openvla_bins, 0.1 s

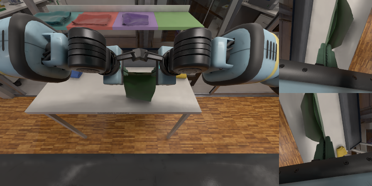R 62 -81 408, -21 0 98, 0 -100 0, 2. L -60 -83 407, 21 -1 98, 0 100 1, 2. Base. Head 0 52. Camera 1345, 0 -62 -78

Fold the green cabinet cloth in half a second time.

128 123 120 124 128 128 2 128 123 120 125 128 128 1 128 128 128 128 128
